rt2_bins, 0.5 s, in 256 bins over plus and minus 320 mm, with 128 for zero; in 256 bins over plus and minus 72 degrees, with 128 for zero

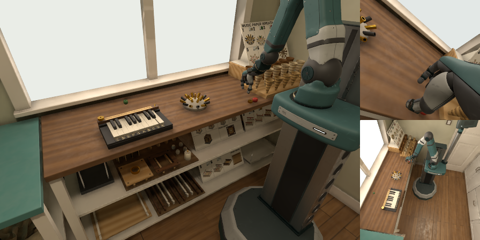R -26 -381 102, 0 0 -100, -26 -97 0, 27, tips 15 18 124, 15 76 125, 7 44 74. Base. Camera 815 358 574, -42 -73 -54, -87 50 0

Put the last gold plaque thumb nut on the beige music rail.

0 128 128 128 128 128 128 182 128 128 128 128 128 128 128 128 128 103 128 128
